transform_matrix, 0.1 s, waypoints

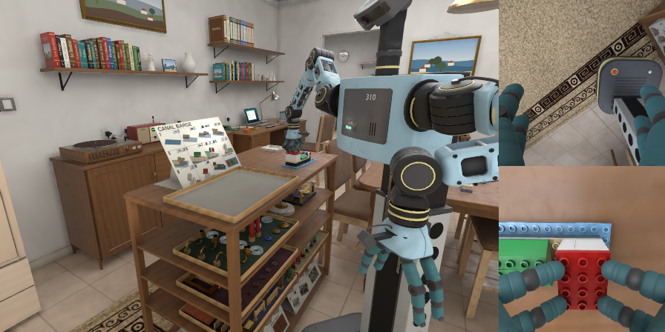R 7 -646 69, -1 3 -100, 83 55 1, 29, tips 19 -21 107, 19 24 108, -19 22 108, -19 -22 107. L 282 345 68, 0 0 -100, 0 -100 0, 112, tips 19 66 131, 19 -66 131, -19 -66 131, -19 66 131. Base. Camera 655 675 421, -28 -92 -27, -96 29 -2
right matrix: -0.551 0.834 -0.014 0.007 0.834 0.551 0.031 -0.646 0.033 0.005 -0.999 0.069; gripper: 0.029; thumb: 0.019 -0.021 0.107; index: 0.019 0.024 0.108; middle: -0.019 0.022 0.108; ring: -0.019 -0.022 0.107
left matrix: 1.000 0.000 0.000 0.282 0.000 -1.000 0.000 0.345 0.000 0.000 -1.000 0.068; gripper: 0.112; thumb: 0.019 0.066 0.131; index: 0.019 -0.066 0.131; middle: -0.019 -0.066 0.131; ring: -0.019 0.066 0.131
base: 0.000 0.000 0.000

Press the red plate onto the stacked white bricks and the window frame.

right matrix: -0.557 0.830 -0.009 0.007 0.830 0.557 0.028 -0.648 0.028 0.008 -1.000 0.066; gripper: 0.027; middle: -0.019 0.021 0.108
left matrix: 1.000 0.000 -0.001 0.282 0.000 -1.000 0.000 0.344 -0.001 0.000 -1.000 0.069
base: 0.000 0.000 -0.001
